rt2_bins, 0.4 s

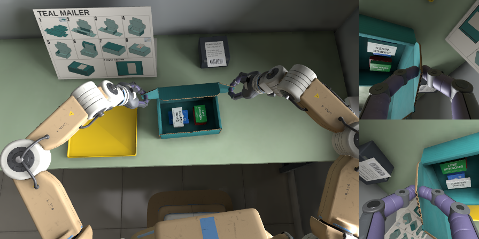R 557 -142 1004, 31 39 -87, -91 38 -15, 0, tips 0 -9 145, 0 5 144. L 541 170 1003, 35 -36 -86, 87 48 16, 0, tips 0 8 146, 0 -6 146. Base. Camera 158 55 1930, 30 -1 -96, -4 -100 0

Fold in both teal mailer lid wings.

0 116 134 126 134 130 73 255 128 128 128 128 128 128 117 121 125 121 130 184 255 128 128 128 128 128 128 128 128 128
